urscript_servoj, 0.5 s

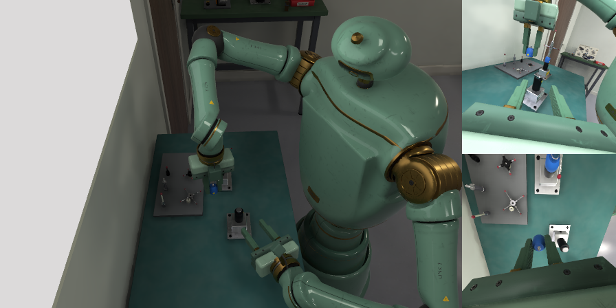R joints 123 21 -115 103 -94 84 -33, 454 -73 131, 0 0 -100, -99 13 0, 24. L joints 22 46 -32 116 134 -54 122, 400 75 96, 9 -99 -10, -100 -9 0, 44. Torso joints 311. Base. Camera 665 535 895, -29 -65 -70, -91 41 -1
servoj([2.1400, 0.3688, -2.0017, 1.7976, -1.6484, 1.4724, -0.5805]) # right
rq_move(200) # right
servoj([0.3907, 0.8003, -0.5651, 2.0269, 2.3368, -0.9389, 2.1312]) # left
rq_move(152) # left
set_torso([0.311])
set_base([0.000, 0.000, 0.0000])

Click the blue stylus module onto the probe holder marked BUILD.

servoj([2.1436, 0.2546, -1.9577, 1.8372, -1.6389, 1.4504, -1.4396]) # right
rq_move(254) # right
